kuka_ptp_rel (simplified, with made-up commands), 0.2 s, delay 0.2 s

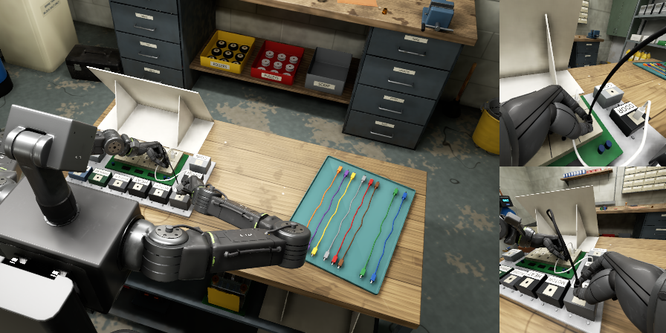R joints 60 56 -93 123 15 -32 115, 454 -59 99, 0 71 -71, 100 1 0, 0, tips 12 31 104, 14 50 105, 6 38 53, -8 36 47, -18 35 43. L joints 63 39 -89 83 82 -19 46, 581 54 58, -13 -68 -72, -99 14 4, 1, tips 11 -28 105, 13 -47 106, 6 -38 53, -9 -37 47, -19 -35 42. Torso joints 798. Base. Camera -353 -486 1214, 65 16 -74, 29 -96 5

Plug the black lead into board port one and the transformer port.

R: PTP_REL {A1 0.04, A2 -0.03, A3 -0.03, A4 -0.10, A5 0.08, A6 0.07, A7 -0.03}
R: GRIP(0.0)
L: PTP_REL {A1 -0.28, A2 -0.33, A3 0.07, A4 -0.59, A5 0.54, A6 0.15, A7 -0.78}
L: GRIP(0.0)
L: SET_thumb({thumb_x 1.0, thumb_y -5.4, thumb_z -3.5})
L: SET_index({index_x 1.6, index_y 5.1, index_z -4.2})
